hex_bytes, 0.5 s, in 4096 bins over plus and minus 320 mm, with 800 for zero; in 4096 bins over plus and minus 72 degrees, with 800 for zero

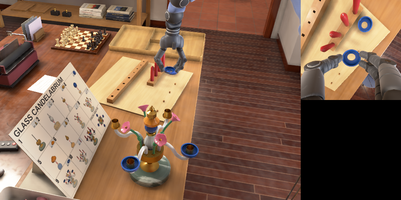R 115 754 1286, -1 100 0, 98 1 19, 46, tips 0 -35 176, 15 33 178, -15 35 178. Base. Camera 861, 2 59 80, 100 -3 0

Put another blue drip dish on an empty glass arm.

55A6436B87FE800B3BCB2800800800800800800800800800800800800
